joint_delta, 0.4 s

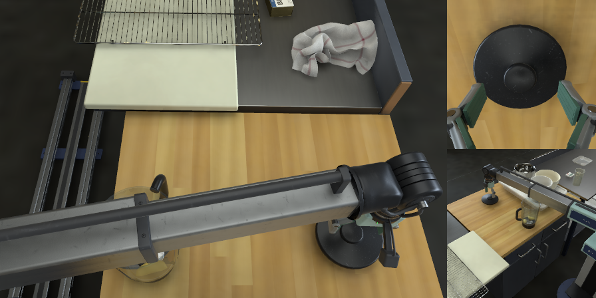R joints 80 91 272 274 0 -92 102, 230 -988 56, 0 1 -100, 3 100 1, 90. Torso joints 680. Base. Camera -13 -676 792, 50 -5 -86, -2 -100 5

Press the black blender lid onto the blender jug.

R500496500500500506500500
